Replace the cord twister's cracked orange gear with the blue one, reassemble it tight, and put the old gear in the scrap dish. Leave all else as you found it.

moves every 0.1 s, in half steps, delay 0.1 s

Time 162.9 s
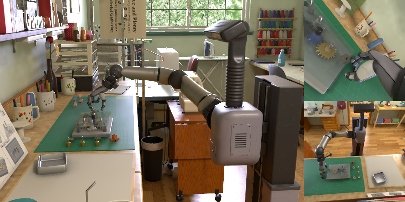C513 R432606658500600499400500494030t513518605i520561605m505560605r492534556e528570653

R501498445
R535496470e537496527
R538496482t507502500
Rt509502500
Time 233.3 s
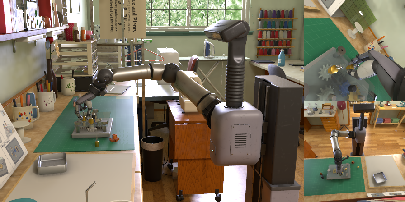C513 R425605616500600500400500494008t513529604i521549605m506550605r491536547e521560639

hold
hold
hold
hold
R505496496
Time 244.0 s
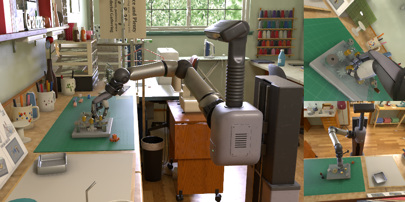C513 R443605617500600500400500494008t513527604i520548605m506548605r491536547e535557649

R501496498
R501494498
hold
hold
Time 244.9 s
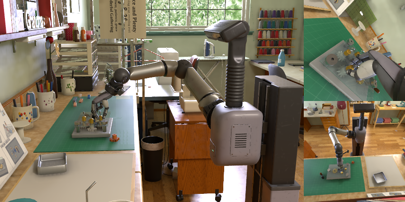C513 R443604617500600500400500494009t513526604i520548605m505548605r491536547e535557649

Rt500498500i500503500m501503500
Rt500497500i500504500m500504500
Rt500491500i500510500m500511500r500499502
Rt500491500i500510500m500511500r500499504
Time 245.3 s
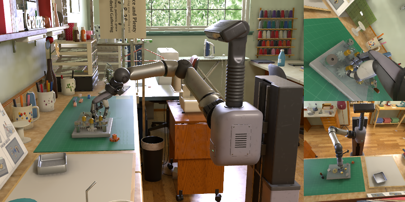C513 R443604617500600500400500494016t513523604i520552605m506552605r491536547e535557649

Rt500495500m500508500r500499504
Rr500499505
Rr500499504
Rr500499504
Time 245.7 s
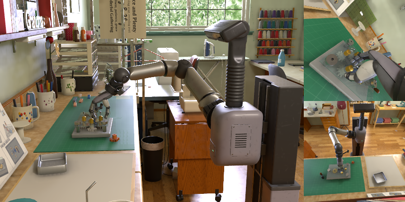C513 R443604617500600500400500494032t513517604i520561605m506562605r491534552e535557649

hold
R501482498
R501458498e501498498
R497436508497502505500
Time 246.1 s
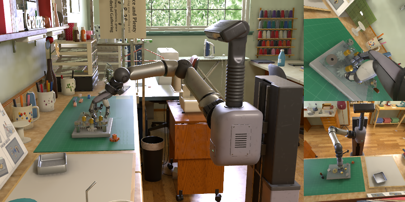C513 R443603617500600500400500494032t513517604i520561605m506562605r491534555e535557649

R492426526491504511500
R481438557484508516500
R471462589482510519500
R462484614480512523500
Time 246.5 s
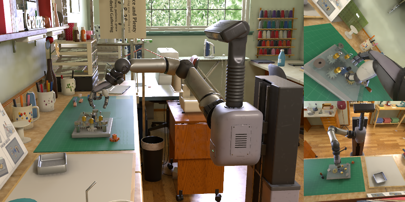C513 R441592622494600495400494497032t513517604i520561605m506562605r491534555e536558650

R457496625480512523500
R455500629479512524500
R455500629479512524500
R457506628478512526500
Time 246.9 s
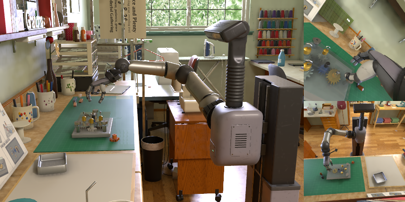C513 R433591642481597483402481505032t513517604i520561605m506562605r491534555e538565656

R457514628476514525500
R462538617475514527500
R469566597474516528500
R479582570477514528500
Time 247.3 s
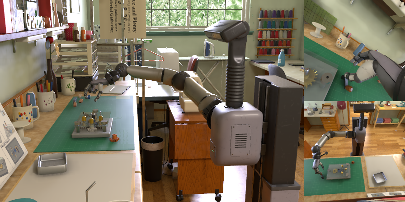C513 R425595662466590472406469515032t513517604i520561605m506562605r491534555e535573658

R489582541480512523500
R497560519487508515500
hold
hold
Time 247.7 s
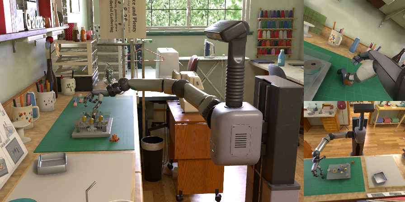C513 R422607670454581465412460525032t513517604i520561605m506562605r491534555e535583662

hold
hold
R491518489499498502500
R482536481499496502500
R473548475
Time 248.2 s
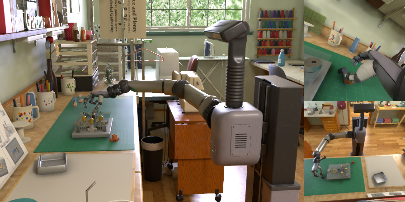C513 R422608669453581464412460525032t513517604i520561605m506562605r491534555e535584662

R474544478
R482528483
hold
hold
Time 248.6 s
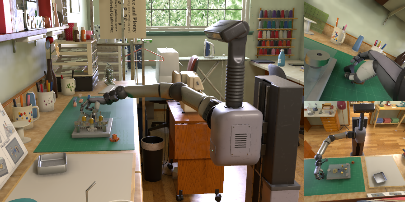C513 R418616666453580463412460524032t513517604i520561605m506562605r491534555e531586661

hold
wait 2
Rt499504500i500496500m500495500
Ri500495500
Rt500504500m500495500
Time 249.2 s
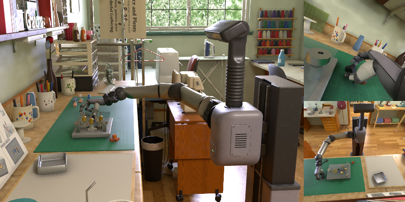C513 R418616666453580463412460524031t513517604i520561605m506561605r491534555e531587660

Rt500504500i500495500m500495500
Ri500495500m500495500
Rt500503500i500495500m500495500
Rt500504500i500495500m500494500
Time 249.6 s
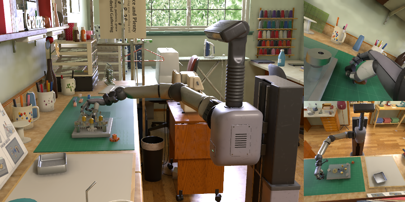C513 R418616666453580463412460524019t513522604i520554605m506554605r491534555e531587660

Ri500495500m500494500
Rt500499500i500495500m499499499
Rt500504499i499498499m499497498
Rt501513497i498496498m499494497r500500498
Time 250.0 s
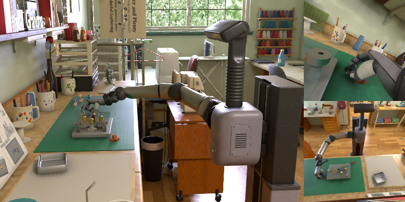C513 R418616666453580463412459524014t513523605i521550606m506551606r491534555e531587660

Rt501516495i498495497m500493497
Rt501514496r500500497
Rt501514496i499493498m500493497
R502494497r500500498
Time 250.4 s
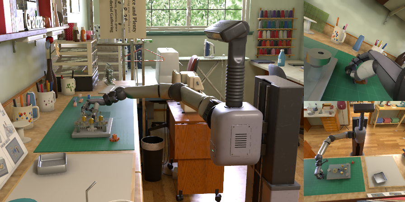C513 R418616666453580463412460524012t513525604i520550605m505550605r491534553e531587660

R501474496501502496500m499492497r500500498
R502450494504506491500t501515495r500500498
R501426488508514481500i499492497r500500498e495442482
R505416482511524473500r500501498
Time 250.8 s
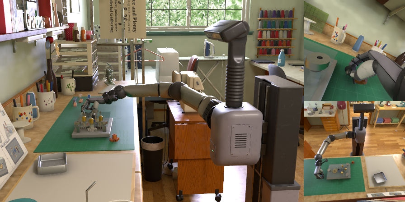C513 R418614666454581464411461525011t513525604i520550605m505550605r491534551e531584660

R511416473512530467500t501516495r500501498
R515422467513534466500t501518494i498492497m500491496r500501498
R522434457515534464500i498491497m500490496
R527446446515534464500r500501499
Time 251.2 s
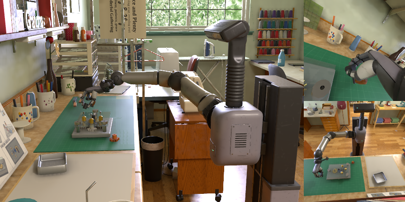C513 R419601662465590475410474535011t512526604i520549605m505550605r491535548e530570654

R534460431515532464500r500501499
R539472420515532464500t502519493
R543484411515532464500
R544494409515534464500
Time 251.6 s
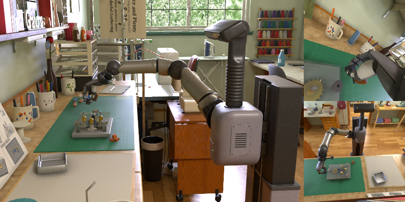C513 R424594652480597488414489550011t512526604i520549605m505549606r491536547e529556644

R540504416513532466500
R534516429514528468500
R521530454510520475500e474496456
R510536475
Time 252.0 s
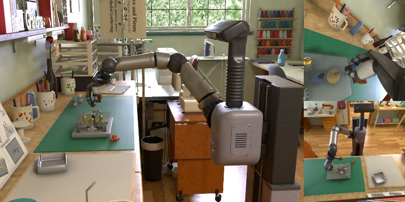C513 R432595639498600498424500565011t512526604i520549605m505550606r491536547e526548631

R504530491
hold
hold
hold
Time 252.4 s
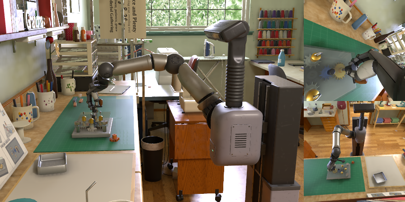C513 R433600636505600500427503569011t512526604i520549605m505550606r491536547e524548628

R501498498
hold
R501498498505500503500
R501500498512500508500
R502500497515500510500
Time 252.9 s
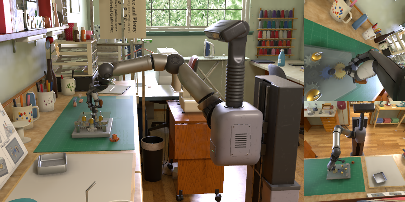C513 R433600636505600500427503568011t512526604i520549605m505550606r491536547e524548628

R501500498512502508500
hold
hold
R501502498
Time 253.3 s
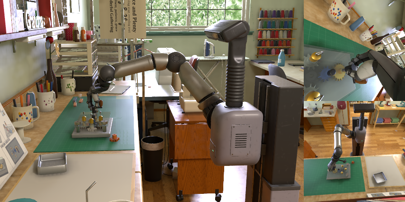C513 R433600636500600507428495569011t512526604i521549605m505550606r491536547e525546626

R503504499i497490496m500490495
R504508498
R501510498
R501512498
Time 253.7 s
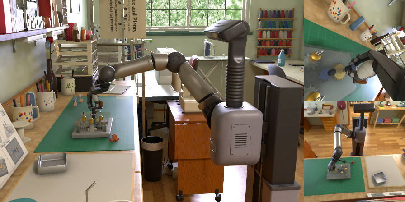C513 R433601637500600507428495569011t512526604i520549605m505550606r491536547e525546626

R501512498
R501512498
R501510498
hold
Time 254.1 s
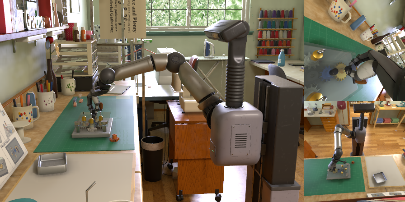C513 R433603636500600507428495569011t512526604i519549605m505549606r491536547e524547626

R501502498
R503496499
hold
hold
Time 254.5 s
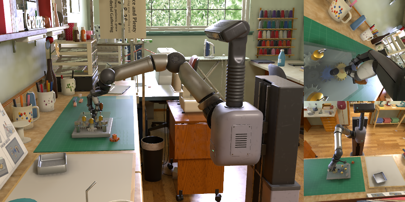C513 R433603636500600507428495569011t512525604i519549605m505549605r491536547e524547626

Rt501518494i499491497m499492496
R501496498t501509497i499496498m500496498
Rt500499500i499500500m501500500
Rt500498500i499502500m500501500
Rt500498500i500503500m500503500
Rt500497500i500504500m500504500
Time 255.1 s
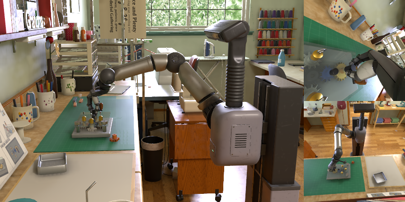C513 R433603637500600507428495569014t513523604i519551605m506550606r491536547e524547626

Rt500492500i500510500m500511500r500499502
Rt500492500i500509500r500498505
Rt500496500r500498506
Ri501503500r500499505
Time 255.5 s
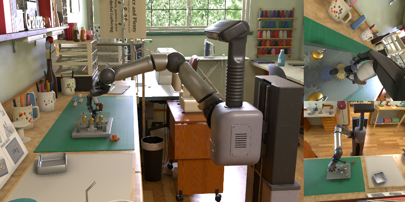C513 R433603637500600507428495569029t513517604i519559605m505559606r491535549e524547626

Rt500501500i501501500r500500504
Rt500501500
hold
R502482497
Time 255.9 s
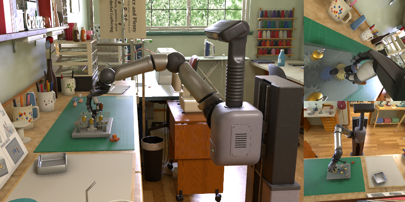C513 R433603636500600507428495569032t513516604i520562605m505562606r491534555e524547626

R501454496
R504428491500496500500
R507414486500492500500
R524428461500482500500e530480506
